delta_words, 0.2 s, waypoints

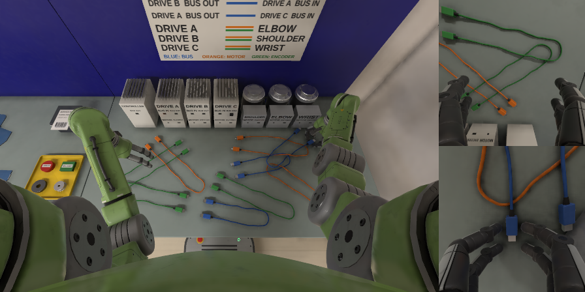R 455 794 455, 0 100 0, -47 0 88, 28, tips 18 -22 146, 18 22 146, -18 22 146, -18 -22 147. L -332 655 286, 0 100 2, -100 0 0, 126, tips 18 74 147, 18 -74 147, -18 -74 147, -18 74 147. Base. Head 0 62. Camera 1649, 0 88 47, 100 0 0

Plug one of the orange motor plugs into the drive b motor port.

R down 1 tipaway 0 close 8t500504500i500496500m500496500r500506500 L right 0
